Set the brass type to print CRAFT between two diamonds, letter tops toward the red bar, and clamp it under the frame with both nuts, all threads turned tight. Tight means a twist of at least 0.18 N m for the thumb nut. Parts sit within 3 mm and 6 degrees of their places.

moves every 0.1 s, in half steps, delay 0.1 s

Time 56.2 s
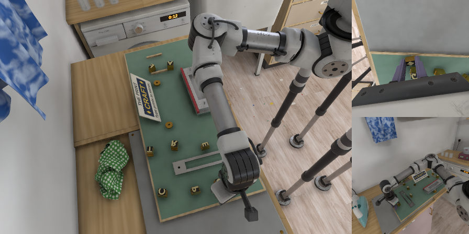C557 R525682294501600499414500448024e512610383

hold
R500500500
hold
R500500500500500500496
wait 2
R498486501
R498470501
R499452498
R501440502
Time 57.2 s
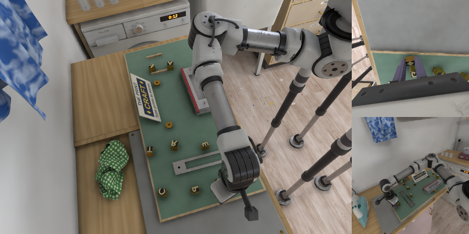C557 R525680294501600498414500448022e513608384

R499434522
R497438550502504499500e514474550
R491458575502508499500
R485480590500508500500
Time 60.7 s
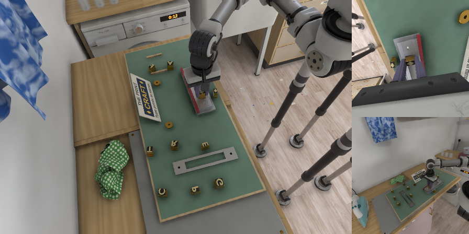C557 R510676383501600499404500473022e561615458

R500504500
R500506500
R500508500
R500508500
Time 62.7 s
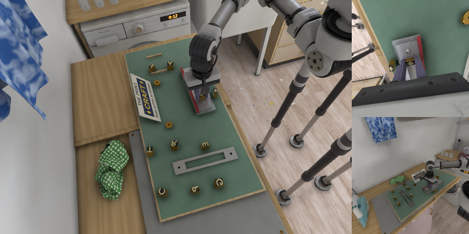C557 R510679383500600499404500473022e560616457

R501500497500500500500
R500500500
hold
hold
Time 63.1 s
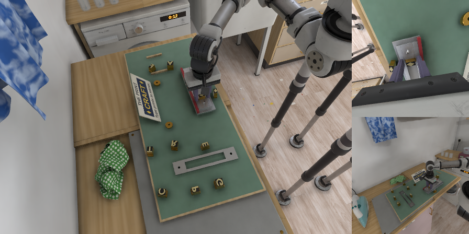C557 R510679382500600499404500473033e560616457

hold
R500486500
R498470501
R497452499
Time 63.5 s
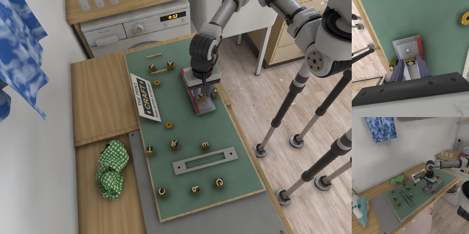C557 R510678382500600499404500473033e561616457

R494446494500498500500
R482452479500486500500
R468468463500470500500
R457486450500462500500
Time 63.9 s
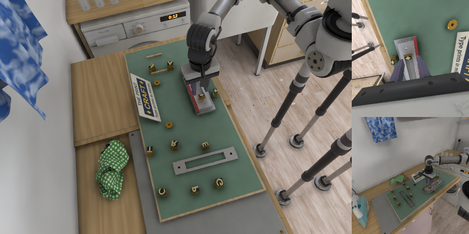C557 R507668380500600499406499467033e559611456

R451498445500460500505
R450502443500460500500
R451502445500460500500
R452502443500460500500
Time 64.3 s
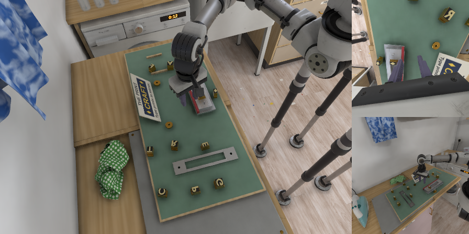C557 R497667369501600499419500441038e546611447

R452502443500460500500
R452500443501460502500
R451500445501460502500
R451500447498460501500
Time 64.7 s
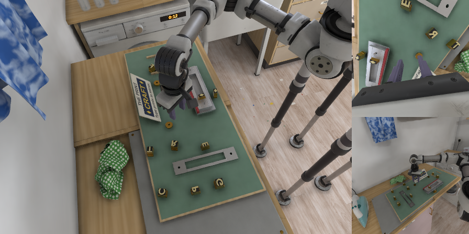C557 R487667357501600500439500421038e534613436

R453502447498460501500
R451502447500460500500
R449502446501460502500
R449500446501462502500
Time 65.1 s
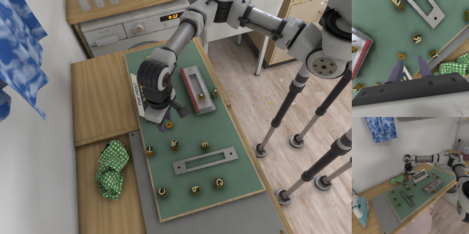C557 R477667346502600500464500407038e525614425

R453500445498462501500
R455506446498460501500
R459520451501464502500
R469538466501478502500
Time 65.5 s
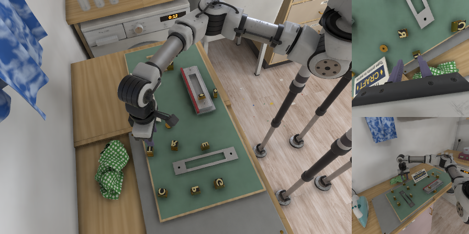C557 R468668335502600500492500400038e518616412

R483554483
R494556496
R497548499
R500534500
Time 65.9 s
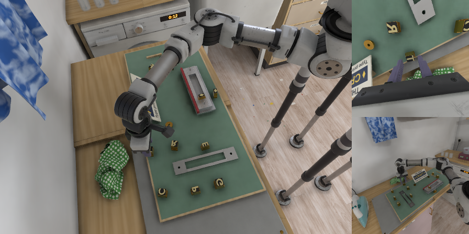C557 R464678332501600500498500400038e515621406

R500522500
R501512502
hold
R500500500
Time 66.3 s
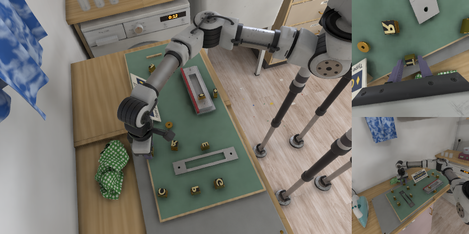C557 R464683332501600500498500400038e515623407

hold
R500500500500498500496
R500500500
R500500500500500500500
hold
R500500500500500500496
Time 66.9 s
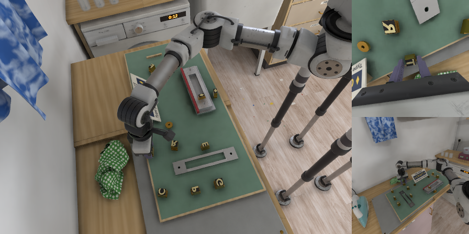C557 R464683332501600500498500400034e515623407

hold
R500500500500500500496
hold
R500500500500500500496
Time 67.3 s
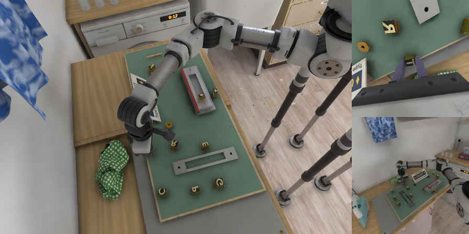C557 R464683332501600500498500400026e515623407

hold
R500500500500500500496
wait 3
R500486500
R500470500
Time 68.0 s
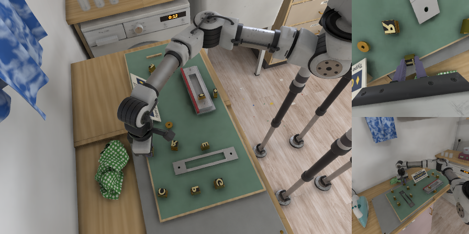C557 R464683332501600500498500400023e515623407

R500450500
R500438500500502500500
R505434507500514500500
R513442519500526500500
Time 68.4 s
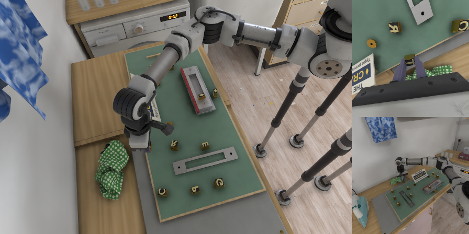C557 R464672332501600500497500400023e515619406

R528462537500536500500
R537482550500538500500
R540496554499540498500
R542500553499540498500e527502558
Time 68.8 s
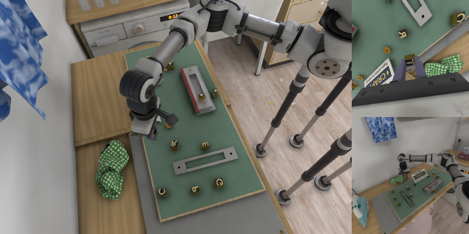C557 R470665340500600500472500404023e519614414

R542502553500540500500
R543500555500538500500
R543500555501538497500
R543496555501540497500
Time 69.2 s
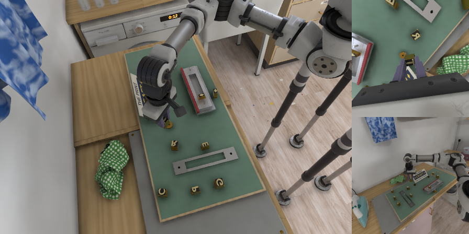C557 R479666351500600499447499415023e526614426

R542496553500540500500
R542496553500540500500
R547500555500538500500
R550502557499538498500
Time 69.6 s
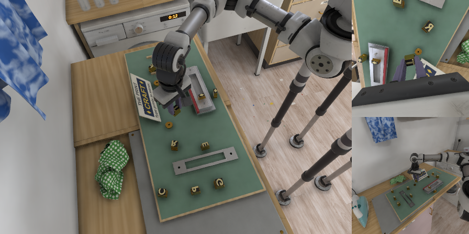C557 R488665362500600499425500434023e534612437

R547500555499538498500
R544498552500540500500
R542500553502540499500
R543502555502538499500
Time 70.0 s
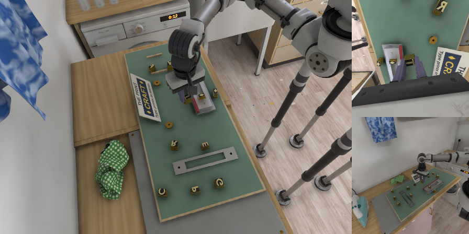C557 R497665373500600499409499458023e546611447

R546502558499526498500
R546504558500512500500
R536520547500504500500
R522538532
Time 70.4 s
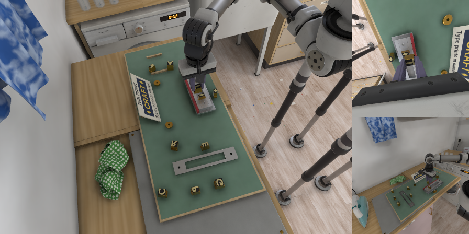C557 R507666384500600499404499472023e559611456

R510544516
R504540505
R502528499
R499520498
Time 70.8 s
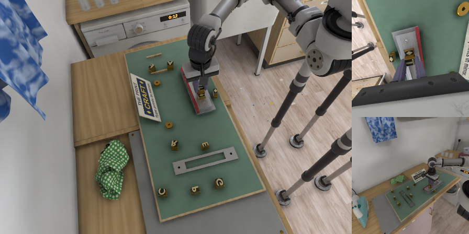C557 R509675387500600499404500473023e564615459

hold
hold
R500500500
hold
hold
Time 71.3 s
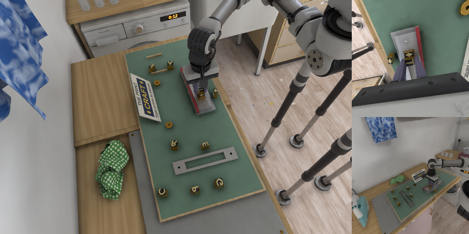C557 R509677387500600499404500473023e564616459

hold
R497502499
R498504501
R500506500
R501506502
R501508502
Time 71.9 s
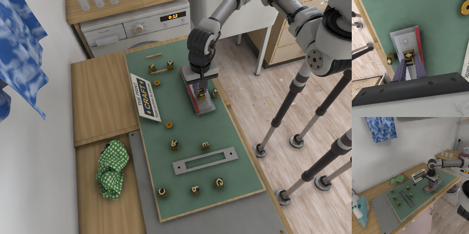C557 R508678387500600499404500473023e564617459

R500508500
R498506501
hold
hold
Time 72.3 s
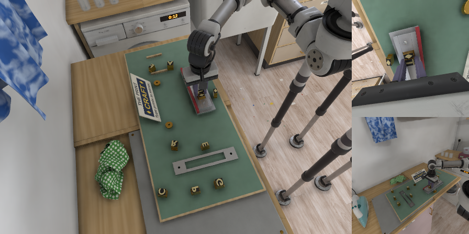C557 R508679387500600499404500473023e564618459

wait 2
R501500497
hold
R502500499
hold
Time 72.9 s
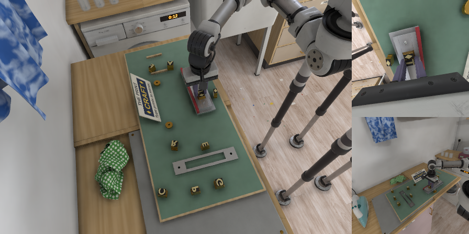C557 R508679387500600499404500473023e564618459

hold
hold
R500500500500500500514
R500500500500500500510
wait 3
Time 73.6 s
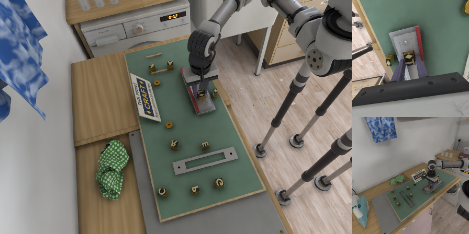C557 R509679387500600499404500473033e564618459

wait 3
R500486500
R498470501
R497454503
R496448506500504500500
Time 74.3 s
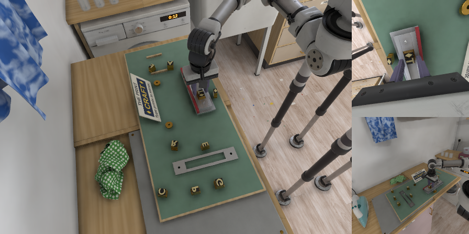C557 R508677387500600499404500473033e564616459

R490456508500518500500
R484470510499532498500
R479486514499538498500
R474492518500540500504
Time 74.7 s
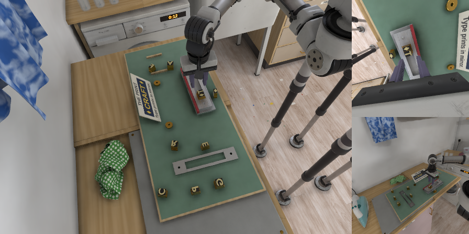C557 R506668389500600499401500484033e564611459

R472496523500540500500
R472498523500540500500
R472500523500540500500
R472500523501540502505
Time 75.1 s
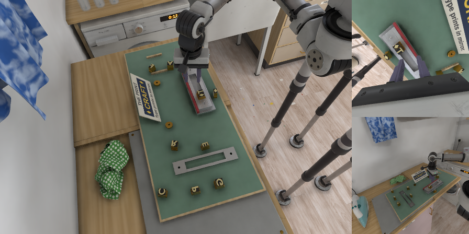C557 R501667393500600499401500513033e564609458

R474500522501540502505
R473500520500540500505
R471500519500540500497
R471502519500540500500
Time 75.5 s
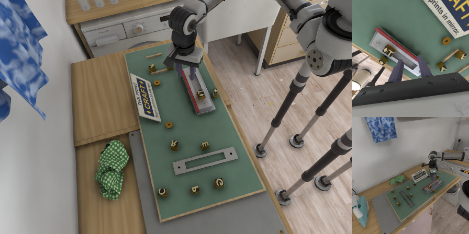C557 R495667398499600499408500540038e564608457

R472502523500540500500
R473500525500540500509
R473500525500540500500
R472500523502538499500
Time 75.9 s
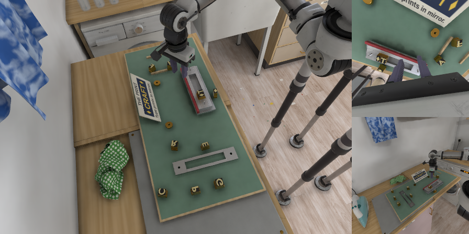C557 R489667402499600499424500565034e562607457

R472500523503538501500
R471502521501540502500
R473502520500540500500
R473502520500540500500
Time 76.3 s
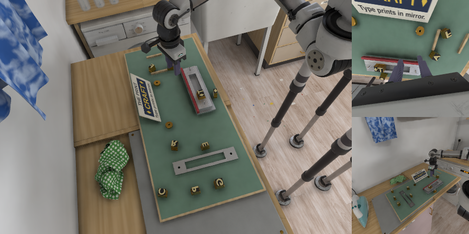C557 R484667407499600500445500583037e560606455

R472502523500540500500
R470502523500540500500
R472502523500540500500
R473502525501540502500
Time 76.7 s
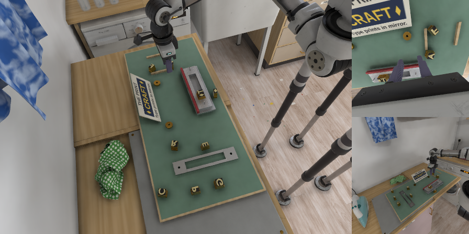C557 R478667412500600500471500596037e558605454

R475500524501540502500
R474500522500538500500
R471500521500538500500
R472502523500540500500
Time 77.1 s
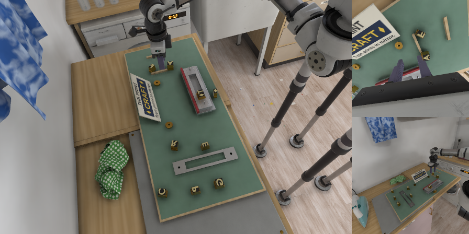C557 R472668417499600500499500600037e556605452

R472500523501540502500
R473500520502540499500
R473502520502540499500
R474504518500540500500
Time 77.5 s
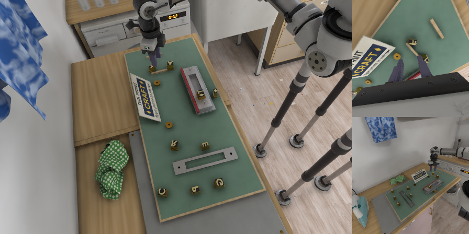C557 R467668421499600500527500596037e552605450

R476510517501540502500
R479518514500538500500
R484534510500526500500
R489548506
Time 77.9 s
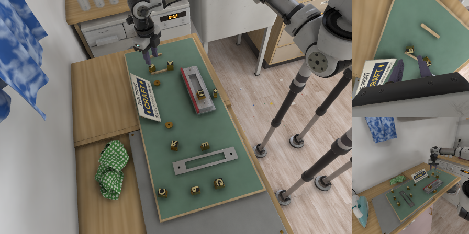C557 R462670425500600501553500585037e549606448

R496550506
R501546502501500502500
R503536501
R502526499
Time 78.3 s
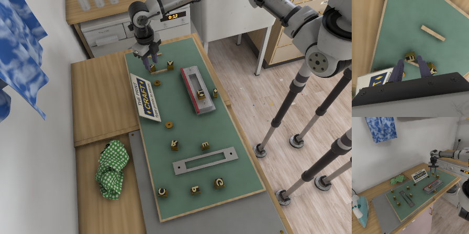C557 R461679426499600501558500582037e548610449

R500512500500500500500
R500504500
hold
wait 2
R500500500500500500496
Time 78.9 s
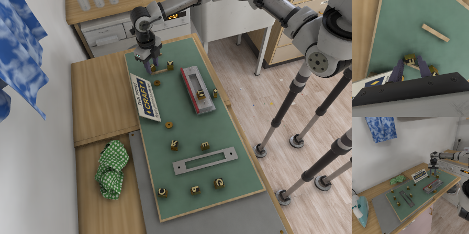C557 R461683426499600501558500582037e548612449

hold
hold
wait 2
R500500500500500500496
hold
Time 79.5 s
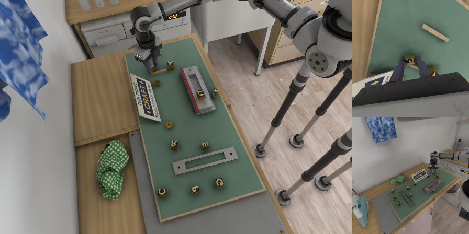C557 R461683426499600501558500582029e548612449

R500500500500500500496
hold
R500500500500500500496
hold
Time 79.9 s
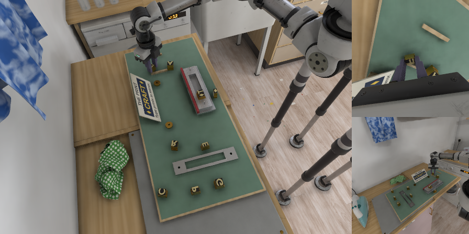C557 R461683426499600501558500582022e548612449

R500500500500500500496
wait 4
R501486502
R501470502
R498452501
R499442498500498500500
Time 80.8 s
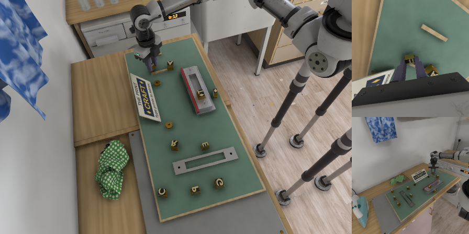C557 R461680426499600501558500582022e548610449

R499446496500486500500e502484495
R499458498500474500500
R505470496499464498500
R511472494500460500500
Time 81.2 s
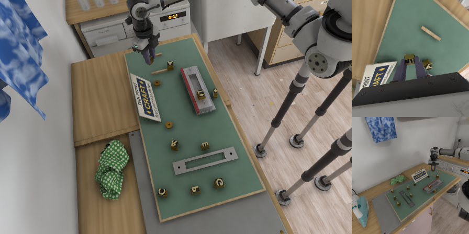C557 R461670426499600501550500587022e549607448

R517480490500460500500
R521486488500462500500
R522494486500462500500
R524498485500460500500
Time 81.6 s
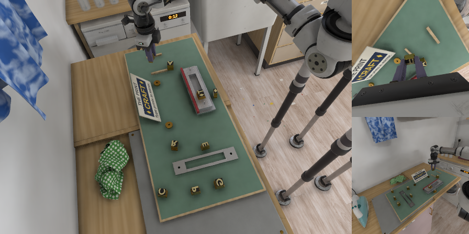C557 R464666424499600500524500597022e551605449

R526500482500460500500
R526500482499460498500
R524500483499462498500
R524500483500462500500
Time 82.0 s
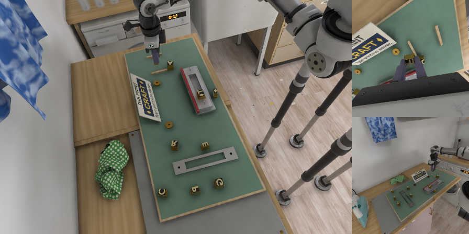C557 R469665420499600500496500600022e554605451

R524498483500460500500
R524498483500460500500
R525498481500460500500
R525500481500462500500
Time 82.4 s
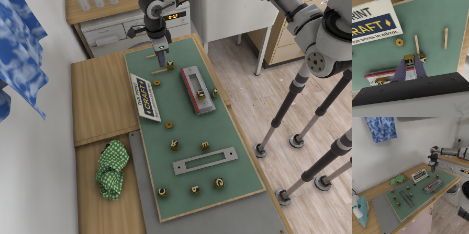C557 R474665417499600500468500595022e557606453

R526500482499462498500
R524500485499462498500
R524498483498460501500
R526498482498460501500
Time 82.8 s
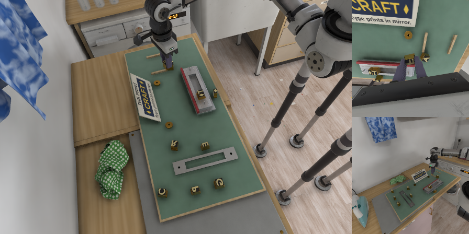C557 R479665413499600500443500582022e559606454

R526498482500460500500
R524498483500462500500
R522500484500462500500
R524500483499460498500
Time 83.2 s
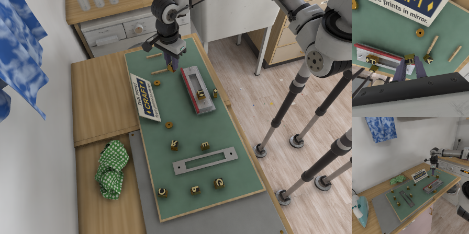C557 R484665409499600499422500563022e562607456

R524500483499460498500
R524500483500462500500
R524500483500462500500
R526498482500460500500
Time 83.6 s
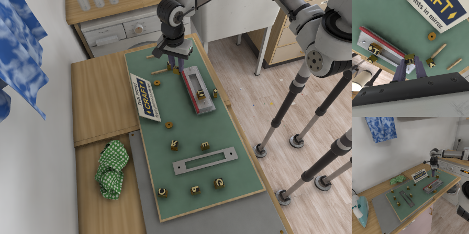C557 R489665406499600499408500539022e563608457

R526498482500460500500
R526500482500460500500
R524500483500462500500
R522500484500462500500
